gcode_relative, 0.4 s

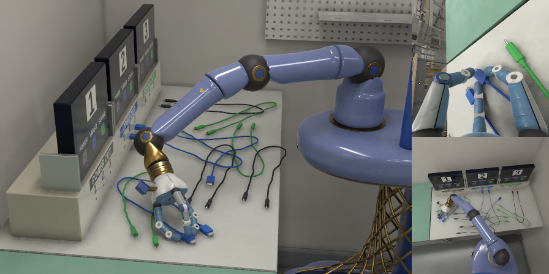R 491 490 817, -46 67 -58, 33 -48 -81, 23, tips 0 -20 147, 18 6 146, -19 6 146. Base. Camera 303 1726 1645, 10 -90 -42, -99 -12 1

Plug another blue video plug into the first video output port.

G91 G1 X0.0 Y0.0 Z0.0 A0.0 B0.0 C0.0 S4.9
M100 (thumb) 0.0 7.2 -4.1
M100 (index) -10.1 -5.7 -5.8
M100 (middle) 9.0 -5.2 -5.6
